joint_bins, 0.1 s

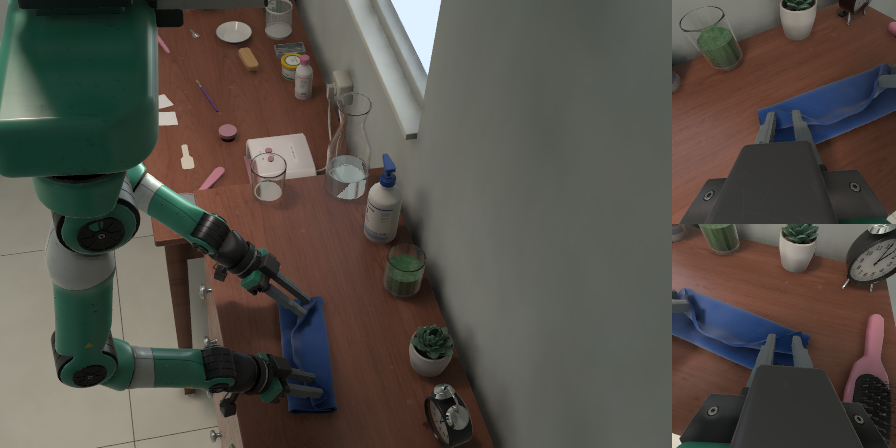R joints -13 -16 79 13 -15 -16, 313 -115 993, 72 22 -66, 29 -96 0, 24. L joints -26 -13 77 -20 -15 24, 315 74 993, 71 -24 -66, -32 -95 0, 24. Torso joints 595. Base. Camera 141 -1002 2420, 14 66 -74, 99 -14 7

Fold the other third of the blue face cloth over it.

137 125 130 151 126 100 76 132 125 129 140 131 114 77 128 128 128 128
